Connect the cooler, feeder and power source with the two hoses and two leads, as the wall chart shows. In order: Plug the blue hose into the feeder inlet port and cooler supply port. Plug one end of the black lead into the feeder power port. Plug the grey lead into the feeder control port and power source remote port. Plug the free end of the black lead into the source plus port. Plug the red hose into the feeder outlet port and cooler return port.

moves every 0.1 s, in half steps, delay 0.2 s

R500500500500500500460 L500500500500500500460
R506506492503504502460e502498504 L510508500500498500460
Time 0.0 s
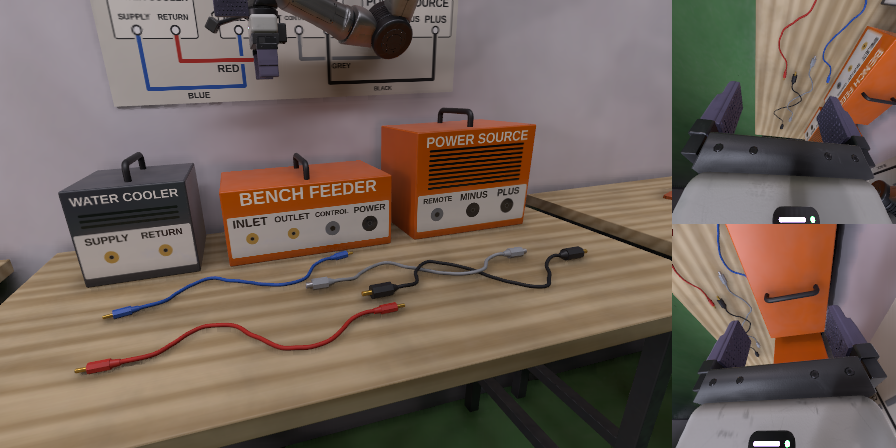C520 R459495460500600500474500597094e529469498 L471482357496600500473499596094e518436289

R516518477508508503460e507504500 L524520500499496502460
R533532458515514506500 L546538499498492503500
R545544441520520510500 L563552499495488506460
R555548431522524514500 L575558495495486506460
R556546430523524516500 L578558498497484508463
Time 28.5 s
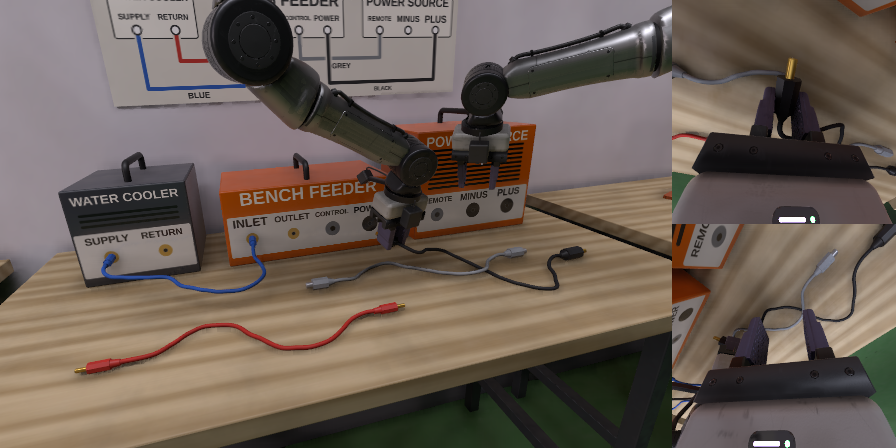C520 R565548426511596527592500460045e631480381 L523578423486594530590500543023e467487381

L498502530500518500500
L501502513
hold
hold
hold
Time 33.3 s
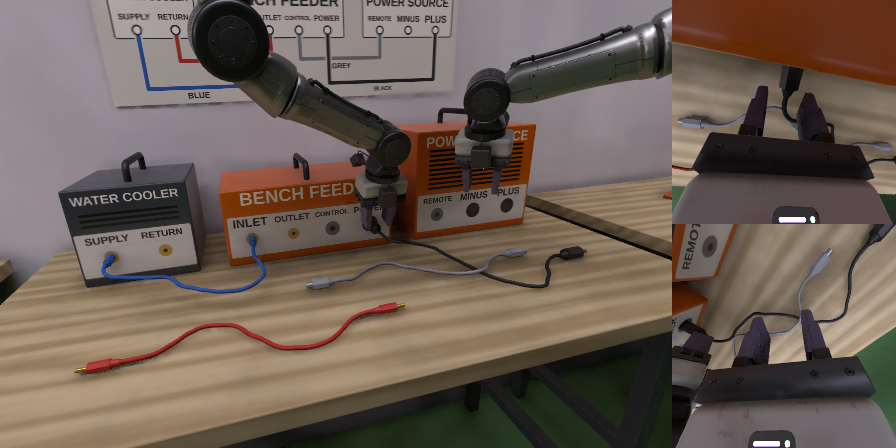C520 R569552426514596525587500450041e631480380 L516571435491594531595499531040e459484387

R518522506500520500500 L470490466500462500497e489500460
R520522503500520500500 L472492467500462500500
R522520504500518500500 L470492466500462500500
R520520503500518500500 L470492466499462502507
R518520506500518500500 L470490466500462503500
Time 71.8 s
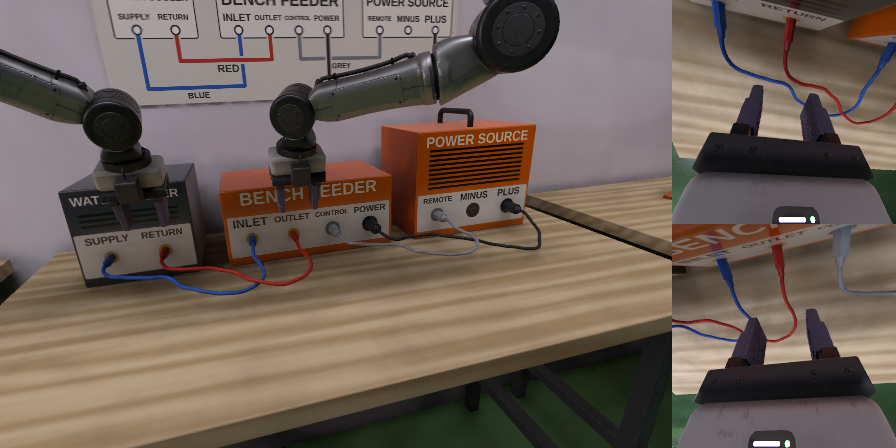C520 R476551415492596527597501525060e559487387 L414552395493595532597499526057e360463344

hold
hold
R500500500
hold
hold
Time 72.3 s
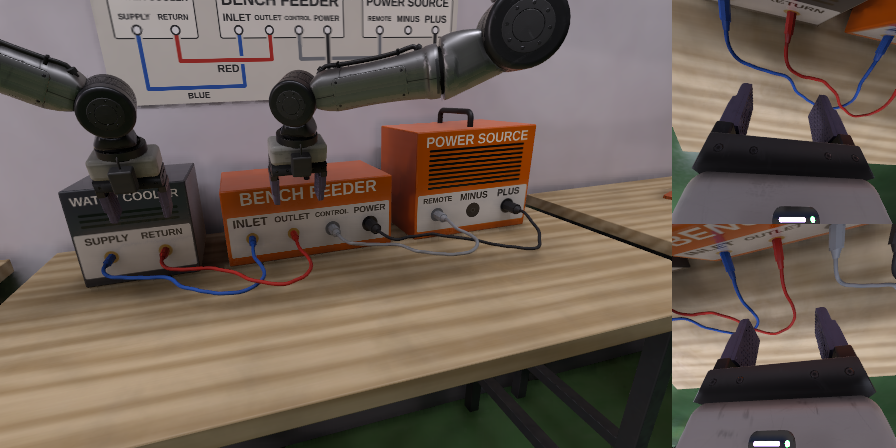C520 R477549415492596528597501525070e560486386 L414550395492595532597499526070e359462343

hold
hold
hold
hold
hold
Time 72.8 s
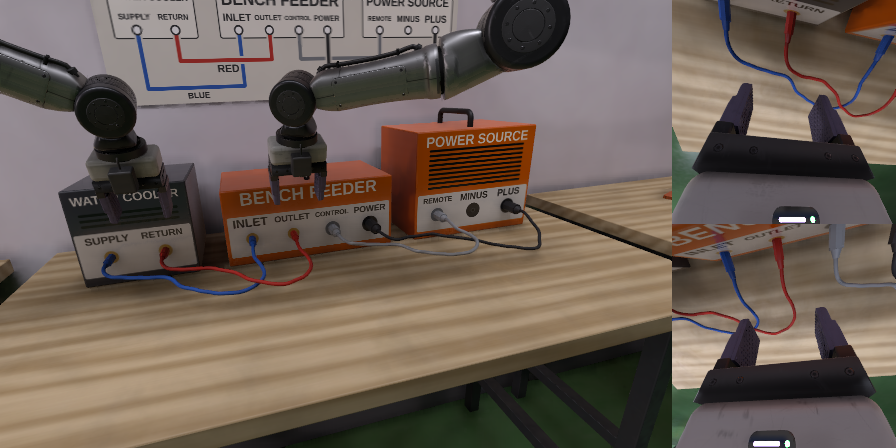C520 R477549414492596528597501525070e560486386 L414550395492595532597499526070e359462343

hold
hold
hold
hold
hold
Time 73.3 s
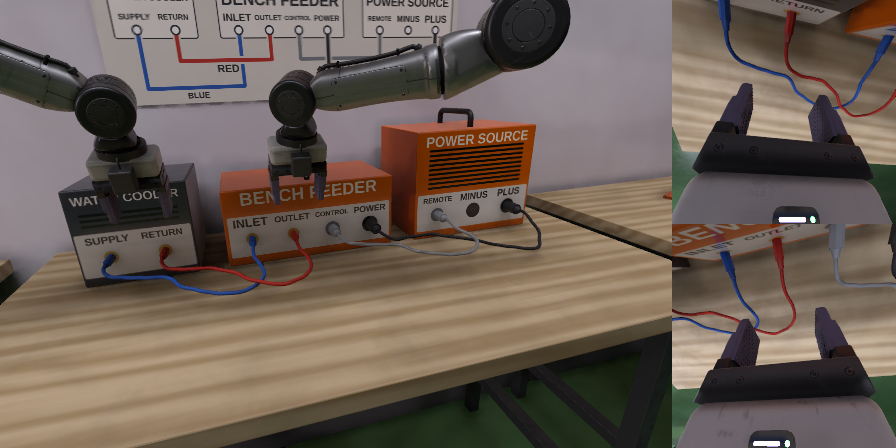C520 R477549414492596528597501525070e560486386 L414550395492595532597499526070e359462343

done
